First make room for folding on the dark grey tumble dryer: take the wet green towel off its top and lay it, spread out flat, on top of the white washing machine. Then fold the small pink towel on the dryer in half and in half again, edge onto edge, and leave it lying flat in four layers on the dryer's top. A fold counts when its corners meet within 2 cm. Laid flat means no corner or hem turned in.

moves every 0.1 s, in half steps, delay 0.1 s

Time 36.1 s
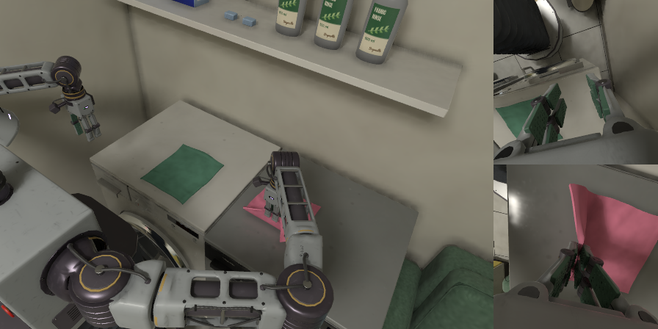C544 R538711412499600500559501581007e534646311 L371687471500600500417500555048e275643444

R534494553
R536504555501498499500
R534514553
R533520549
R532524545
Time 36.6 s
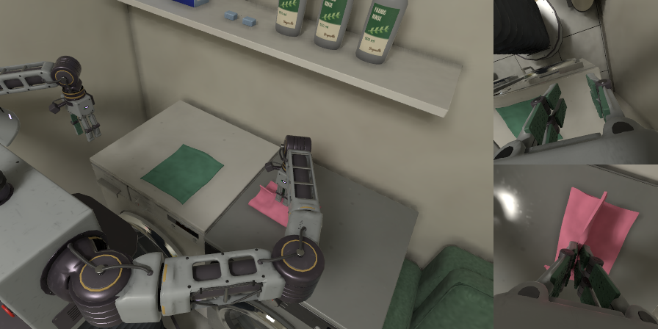C544 R548711427499600500558501582007e533647327 L371687471500600500417500555048e275643443

R529526542
R524528535500498497500
R522530532
R522530532
R521530530
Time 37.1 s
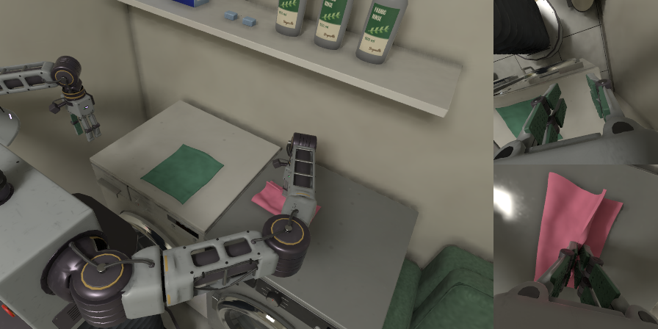C544 R555718439499600499557501582007e529650342 L371687471500600500417500555048e275643443

R521530530
R520528528
R511516517
hold
hold
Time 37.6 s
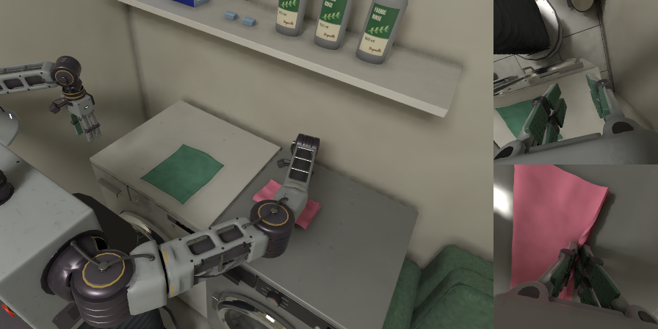C544 R561726447499600499557501582007e523654354 L371687472500600500417500555048e275643443

R500498494
hold
hold
hold
R499498496
hold
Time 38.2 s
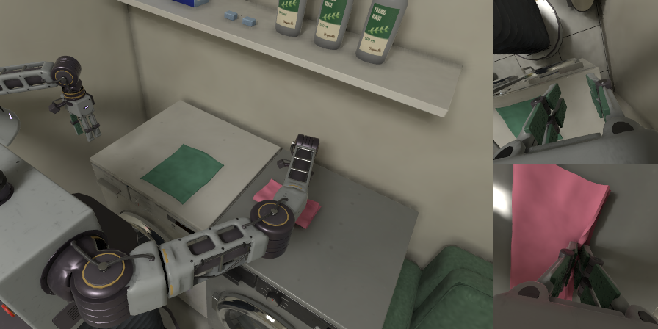C544 R561726447500600500557500582007e523654354 L371687471500600500417500555048e275643443

hold
R500498497
hold
R501498501501500501515
R507498507
R510498513500500500535
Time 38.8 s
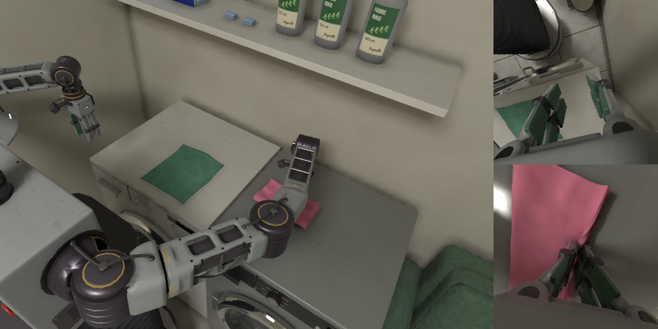C544 R561726447500600500557500582014e523654354 L371687471500600500417500555048e275643443

R509498514
R507482510500502500500
R507454501501508499500
R508440491501518499500
R511450480500528500500
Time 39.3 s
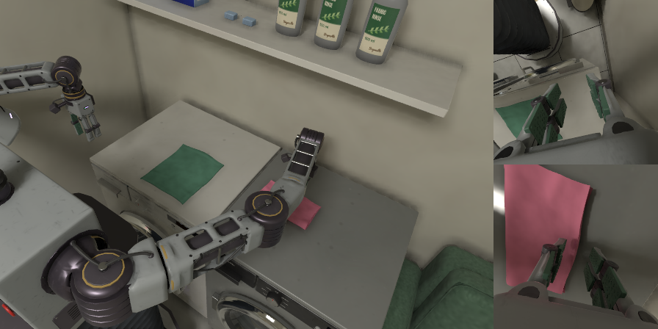C544 R564720450500600500561500579044e520653359 L371687472500600500417500555048e275643443

R511466472500540500500
R514480466500552500500
R515488462500558500500e515490473
R515492459500558500500
R515490459500558500500
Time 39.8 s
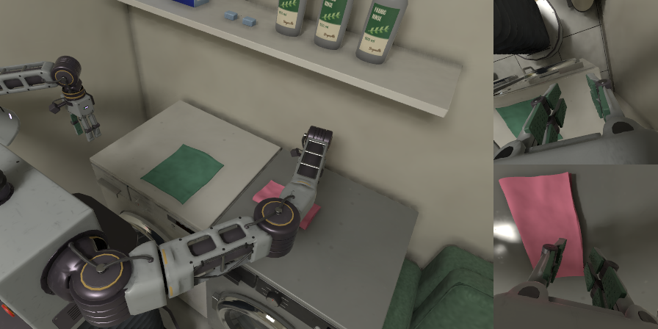C544 R568714442500600500589500545044e525649351 L371687471500600500417500555048e275643443

R514490457500560500500
R515490459500560500500
R515492459500560500500
R514492460500560500500
R514490460500558500500
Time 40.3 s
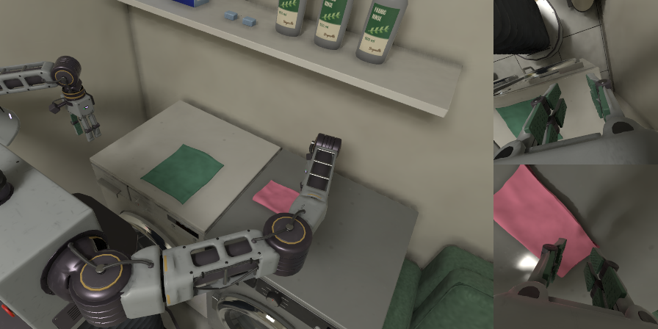C544 R572712431500600500599500489044e530648340 L371687471500600500417500555048e275642443

R515490459500558500500
R515492459499560501500
R510492467499546501500
R504494484500522500500
hold
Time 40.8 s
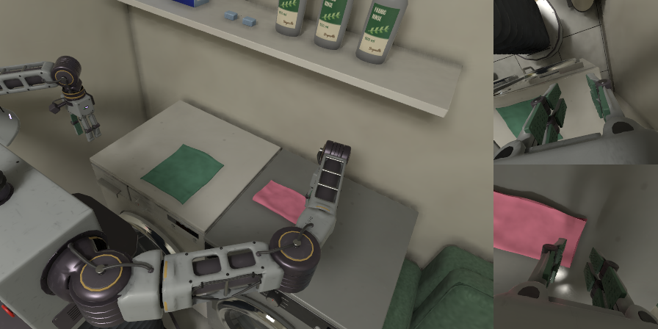C544 R576711422500600500583500443044e532647331 L371687471500600500417500555048e275642443

R499498499
hold
hold
R497496497
R497494497
hold
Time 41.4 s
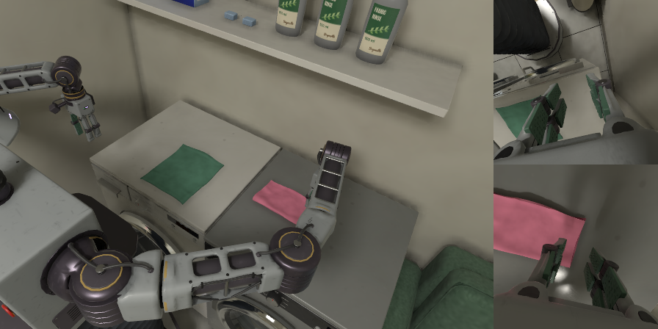C544 R576711422500600500582500443044e532647330 L371687471500600500417500555048e275642443

hold
hold
R493520493
R489544489
R489552486
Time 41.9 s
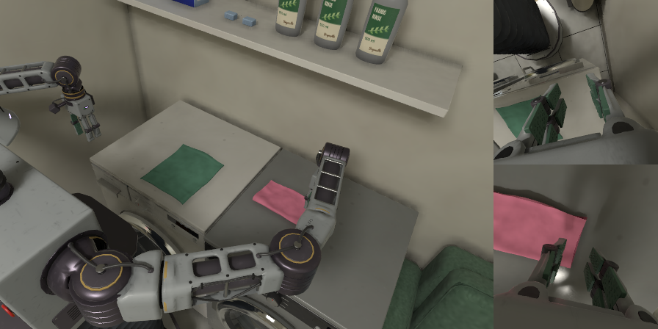C544 R575714421500600500582500443044e532647330 L371687471500600500417500555048e275642443

R490548487
R491542489
R493536490
R496530496
R497524497500500500490
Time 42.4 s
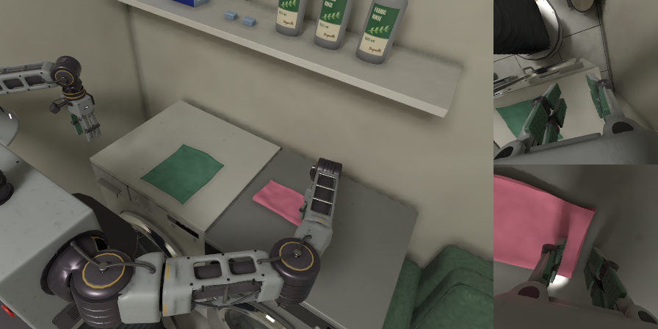C544 R573727419500600500582500443044e532652327 L371687471500600500417500555048e275642443

R494516500
R494516500499500499480
R496516499
R496516499496502499490
R496516499497500500490
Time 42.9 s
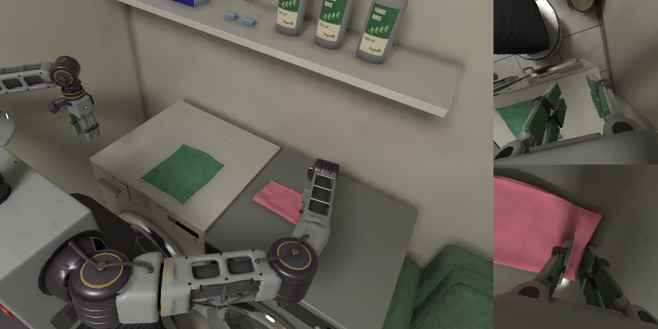C544 R571727420499600501582501443021e532653328 L370687471500600500417500555048e275642444

R496516499499500499491
R494516497497500497493
R494514497497500497495e499498513
hold
R497512497
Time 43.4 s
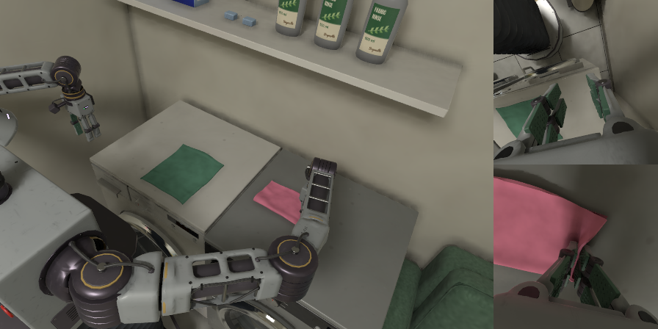C544 R570727421500600500582500443007e532652329 L371687471500600500417500555048e275642444

hold
hold
R486486503
R476460510500502500500
R469446517500504500500
R465442519500504500500
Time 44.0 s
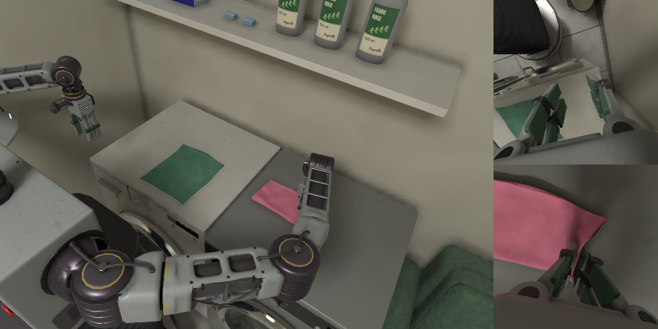C544 R567723423500600500581500442006e532651329 L371687471500600500417500555048e275642443

R458450523500504500500
R454460527500506500500
R449472532500506500500
R447482532500506500500
R447494532500506500500
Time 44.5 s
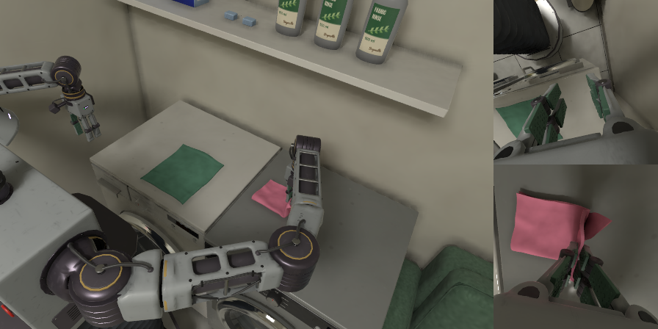C544 R555712431500600500579500438006e532647331 L371687471500600500417500555048e275642443

R444502532499506501500
R444510532499506501500
R448514530501506501500
R468510519
hold
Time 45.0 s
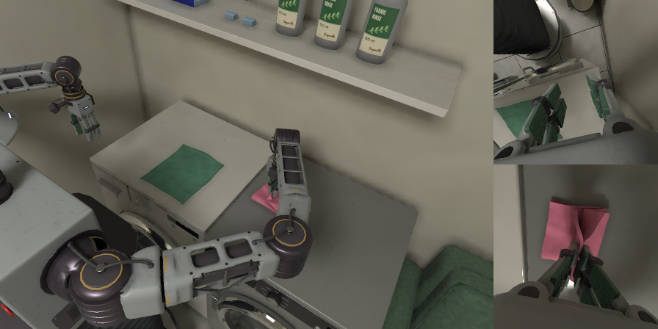C544 R540715440500600500575500434006e530648339 L371687471500600500417500555048e275642443

hold
hold
hold
R486516509500502500500
R472534520500504500500
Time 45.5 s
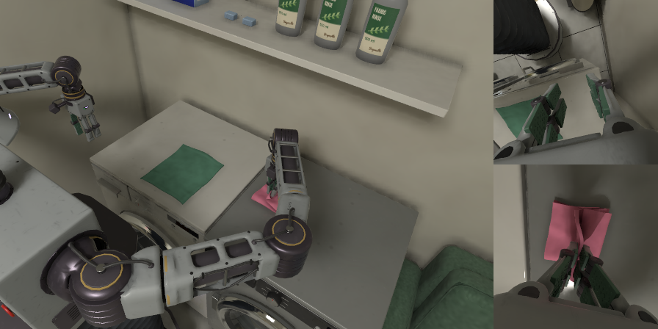C544 R540715440499600500575501434006e530649339 L371687471500600500417500555048e275642443

R469540523499504499500e486512531
R476534519501504499500e489506528
R486520509e493508518
Re496506510
hold
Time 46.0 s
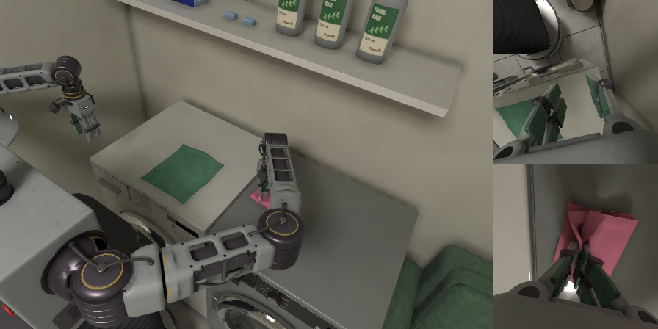C544 R534724445500600500573500432006e527651345 L371687472500600500417500555048e275643443

hold
hold
hold
R490498507
R483498511
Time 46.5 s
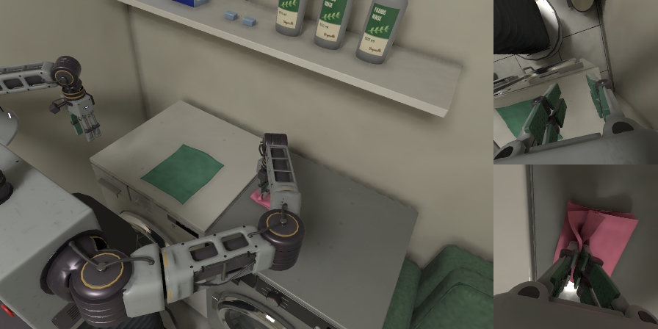C544 R534724445500600500573500432006e527651345 L371687471500600500417500555048e275642443

R486498509
R494498503500500500518
R492498506
R486498511500500500540
R483498514500502500531
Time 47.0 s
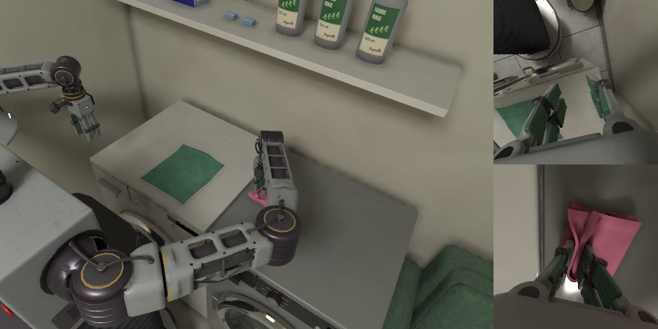C544 R530724449500600500574500432025e526652348 L371687471500600500417500555048e275642443

R483492511
R490462502500500500500
R500432489
R512424467
R524430447
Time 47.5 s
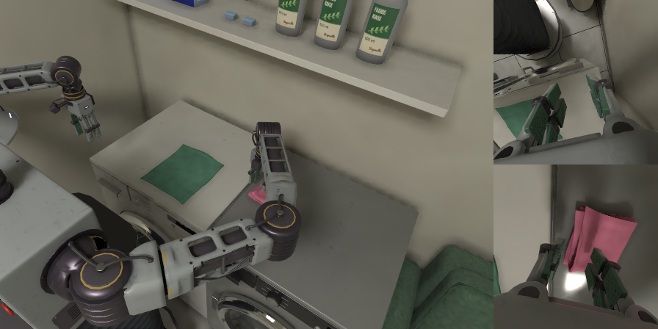C544 R528715449500600500573500432048e526649349 L371687472500600500417500555048e275642443

R532438430
R539446418
R543450411
R543450408
R542448406
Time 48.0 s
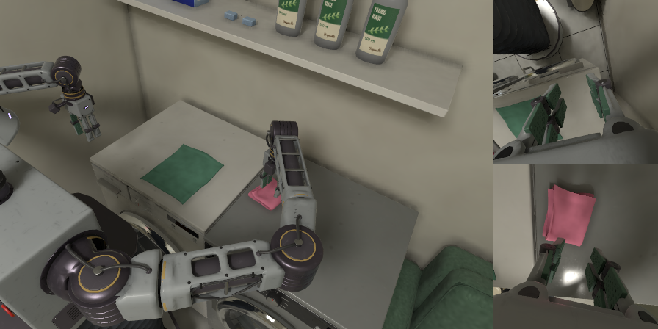C544 R538700429500600500573500432048e532643329 L371687471500600500417500555048e275642443

R542448406
R542450406
R540454413
R525470446e498490465
R508490480 L499498499
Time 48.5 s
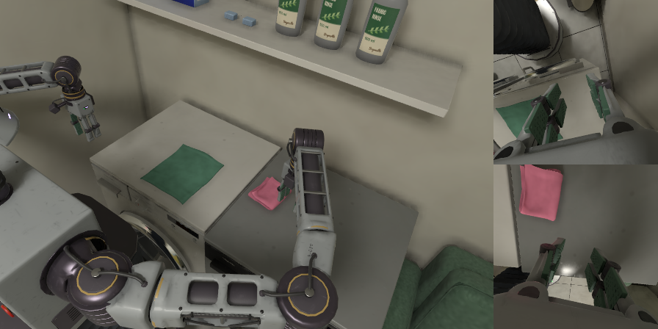C544 R548687405500600501573500432048e534640306 L371687471500600500417500555048e275642443

hold
hold
R499496499
hold
hold
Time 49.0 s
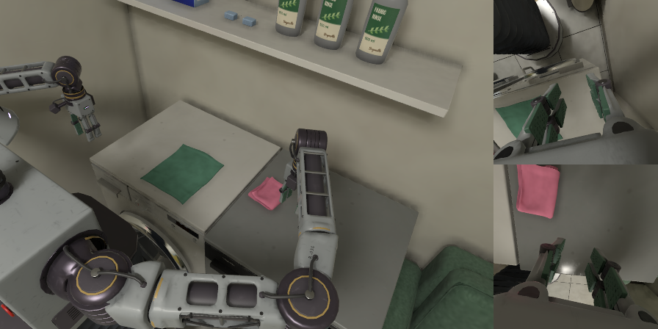C544 R549687404500600500573500432048e534640305 L371687471500600500417500555048e275642443

R499496499
hold
hold
hold
R483514537500498500496
R465534575500496500492
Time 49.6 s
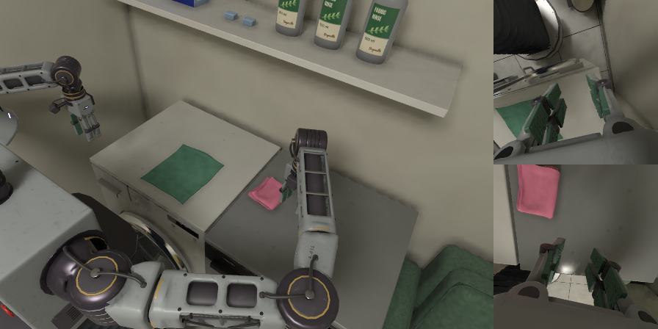C544 R549687404500600500573500432048e534639305 L371687471500600500417500555048e275642443

R460542592500496500500
R460542592501496499496
R460540589501496499500
R461540585e482508589
R463542578501498499500
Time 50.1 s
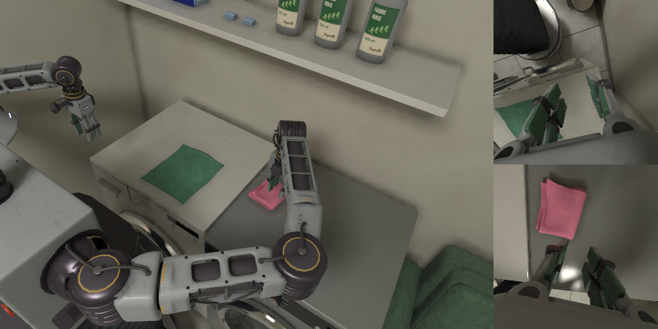C544 R539698428500600499576500435036e533642327 L371687472500600500417500555048e275642443

R465544572501496499500
R469548565
R475546554503500500497
R485528530503500500500
hold
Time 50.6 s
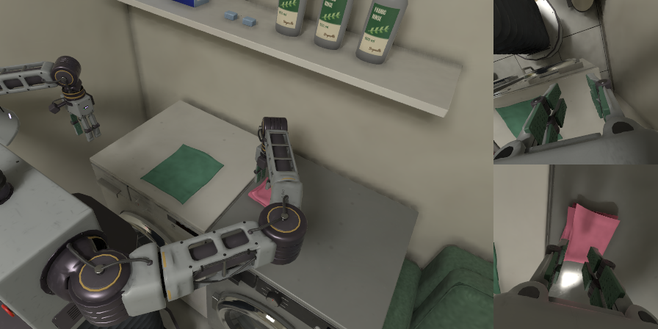C544 R531710447500600499577499436034e527646346 L371687471500600500417500555048e275643443

hold
R499496496
hold
hold
hold
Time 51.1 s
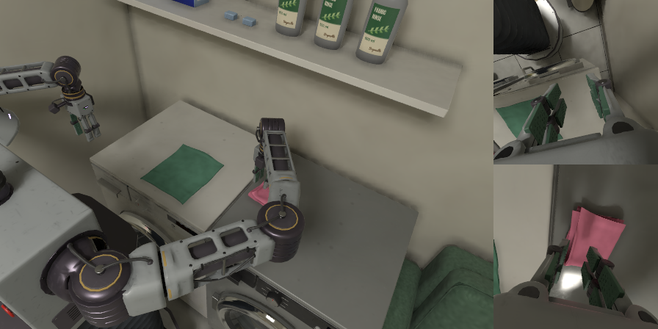C544 R530711448500600500577500436033e527647347 L371687471500600500417500555048e275643443

hold
R501498496
R503500497
hold
hold
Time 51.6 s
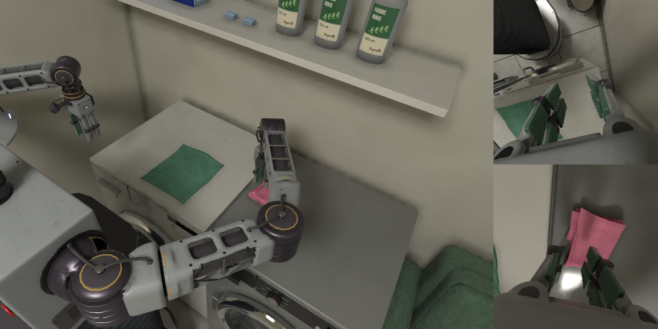C544 R530712449500600500577500436033e527647347 L371687471500600500417500555048e275643443

hold
R499522496
R499546496
R500552497
R500540497
R500522497
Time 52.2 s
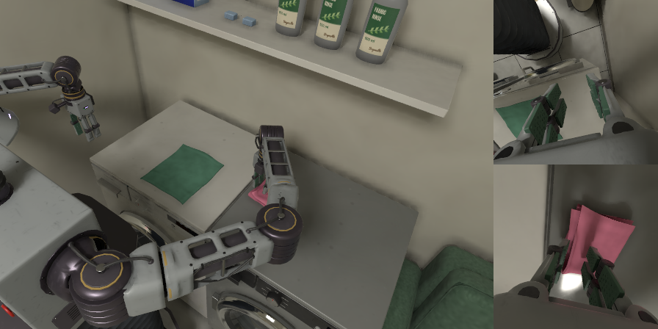C544 R530720448500600500577500436033e526650348 L371687471500600500417500555048e275643443

hold
hold
R500496497500500500490
hold
hold
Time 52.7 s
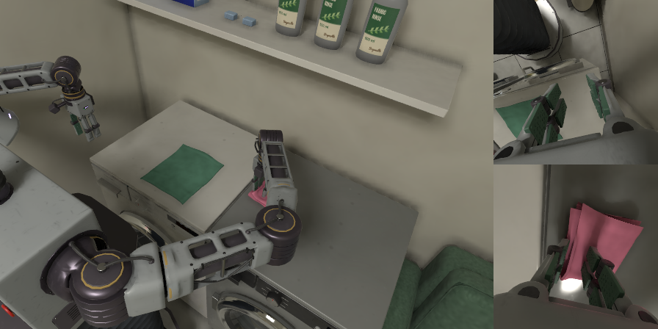C544 R530723448500600500577500436033e526652348 L371687471500600500417500555048e275643443

hold
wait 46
R500498497500500500490
hold
hold
hold
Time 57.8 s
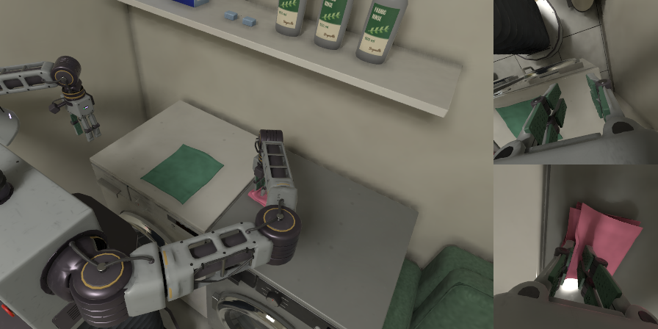C544 R530723448500600500577500436014e526652348 L371687471500600500417500555048e275643443

hold
hold
R500496497
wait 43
R500498497500500500493
R500498497500500500493
R500498497500500500494
hold
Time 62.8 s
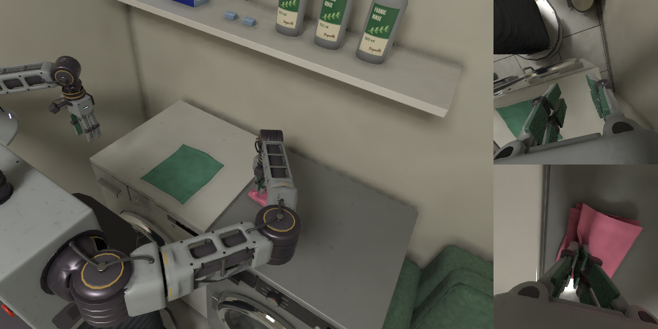C544 R531723448500600500577500436004e526652348 L371687471500600500417500555048e275643443

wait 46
R500496497
hold
R500494497
hold
hold
R497494500
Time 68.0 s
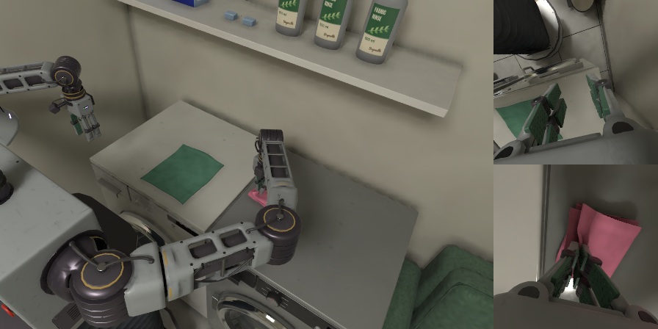C544 R531723448500600500577500436004e526651348 L371687471500600500417500555048e275643443

R492492503
R490492504
R490496504
hold
R499498499
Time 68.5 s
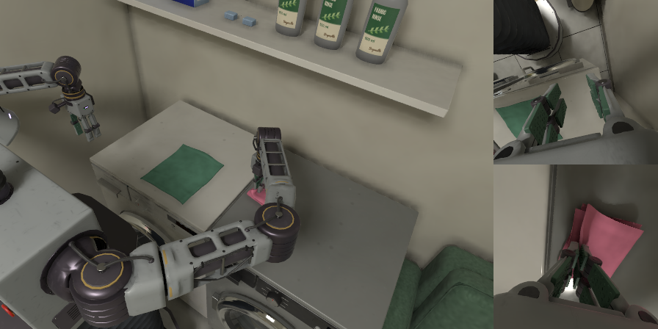C544 R529722450500600499577500436004e525651349 L371687471500600500417500555048e275643443

hold
hold
R500484497
R500472497
R501468499501502501500
R500470500500504500500
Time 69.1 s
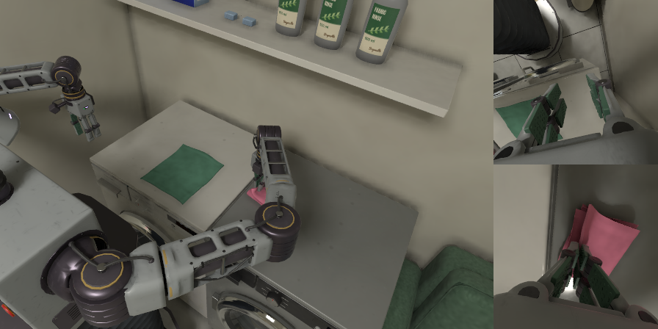C544 R529719450500600499577500436004e526650349 L371687471500600500417500555048e275643443

R497480503500506500500
R494492506500508500500
R494502506500508500500
R494508506501506499500
R496516501501504499500
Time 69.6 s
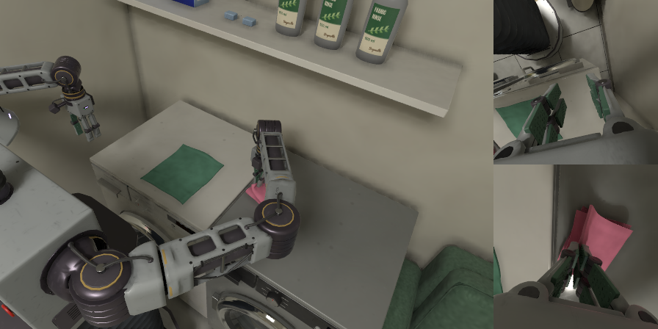C544 R528716451500600500573500432004e525649351 L371687471500600500417500555048e275643443

R499520496500502500500
R500520497
R500516497
R500508497
hold
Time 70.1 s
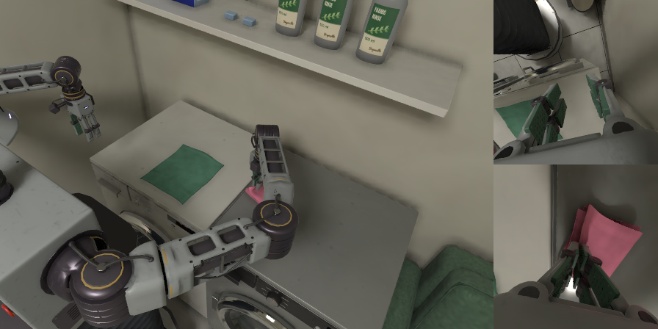C544 R527722452500600500572500430004e524651351 L371687471500600500417500555048e275643443

R500498497
hold
R500498497500500500516
R494496503
R489496509500500500535
R486496511
